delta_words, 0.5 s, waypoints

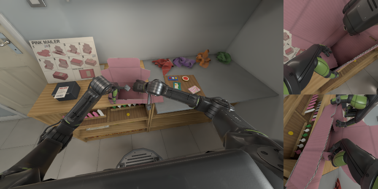R -10 502 439, 14 78 61, -97 -2 24, 0, tips 14 45 120, 22 57 124, 1 55 123, -10 43 56, -22 42 51. L -167 484 371, -8 100 -3, 0 -3 -100, 73, tips 15 -1 125, 24 -93 125, 6 -84 124, -10 -40 66, -21 -39 59. Base. Head -8 52. Camera 542, 0 79 62, 100 0 0

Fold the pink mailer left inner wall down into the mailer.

R right 3 down 11 away 1 tipnear 1 tipright 1t507530481i498482492m504485492r500500500l500500500 L left 5 down 7 near 1 tipnear 1 ccw 1 open 8t501501500i500500500m496486502r500500500l500500499 B500500500
